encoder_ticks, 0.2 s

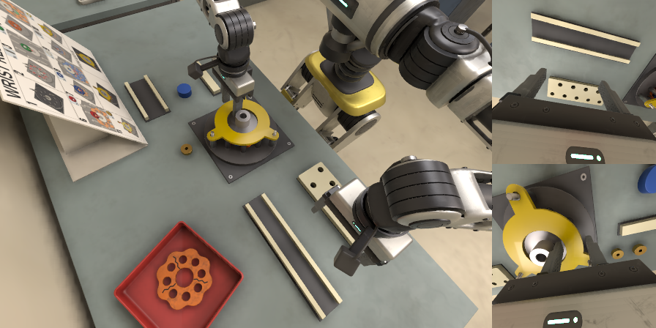R joints 96 15 -100 108 -87 81 -95, 352 5 72, 0 0 -100, 11 -99 0, 43. L joints 86 91 -77 120 -86 98 -145, 324 400 132, 0 0 -100, 12 -99 0, 99. Torso joints 364. Base. Camera 547 384 566, -27 -37 -89, -89 45 8
3142,2218,916,3271,1062,2967,971,43,3024,3083,1171,3408,1073,3159,404,99,364,0,0,2048

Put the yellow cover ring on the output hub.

3141,2219,915,3271,1062,2966,971,49,3024,3083,1172,3408,1073,3159,404,99,364,0,0,2048
